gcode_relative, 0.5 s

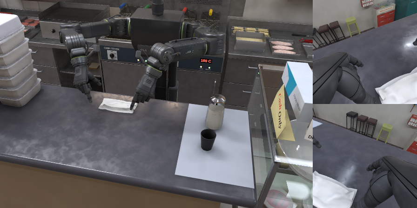R 653 -127 1289, -13 44 -89, 99 0 -14, 60, tips 13 -11 103, 13 89 104, 5 36 64, -8 35 53, -18 33 48. L 660 40 1287, -13 -44 -89, -99 0 14, 60, tips 13 11 103, 13 -89 104, 5 -36 62, -8 -34 55, -18 -33 50. Camera 1473 297 1900, -78 -17 -60, -21 98 1

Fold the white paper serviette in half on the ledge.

T1 G91 G1 X-8.0 Y5.8 Z-7.4 A-1.0 B3.4 C0.5 S31.8
T1 M100 (thumb) 0.0 20.6 2.1
T1 M100 (index) 0.2 -18.7 1.4
T1 M100 (ring) 0.0 -1.3 1.5
T1 M100 (little) 0.6 0.0 2.2
T2 G91 G1 X-11.6 Y-6.5 Z-6.6 A1.2 B3.4 C-0.5 S29.1
T2 M100 (thumb) 0.1 -23.4 0.9
T2 M100 (index) -0.3 21.5 1.6
